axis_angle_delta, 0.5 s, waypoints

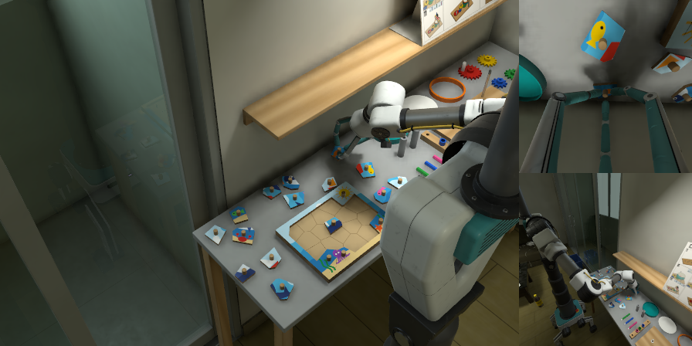R 600 -426 34, 45 2 -89, 41 89 23, 20, tips 0 -15 200, 16 9 200, -14 8 200. Base. Camera -224 515 1262, 54 -41 -73, -64 -77 -4

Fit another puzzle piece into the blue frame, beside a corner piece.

position: 0.7 -0.1 -1.4; rotation: -0.77 -0.46 -0.45 0.1; gripper: 1.4; thumb: 0.0 0.1 0.0; index: -0.4 -0.2 0.0; middle: 0.2 -0.1 0.0
base: 0.0 0.0 0.0
